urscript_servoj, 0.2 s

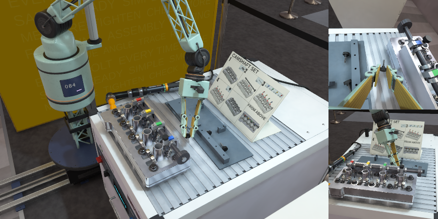R joints -36 52 101 -59 35 109, 800 353 94, 38 -34 -86, -39 -90 18, 24. Torso joints 143. Camera 1572 -217 995, -67 39 -63, 50 87 0
servoj([-0.6278, 0.9101, 1.7597, -1.0285, 0.6139, 1.8961])
rq_move(220)
set_torso([0.143])

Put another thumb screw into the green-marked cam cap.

servoj([-0.6136, 0.8943, 1.7098, -0.8505, 0.6646, 1.5513])
rq_move(255)
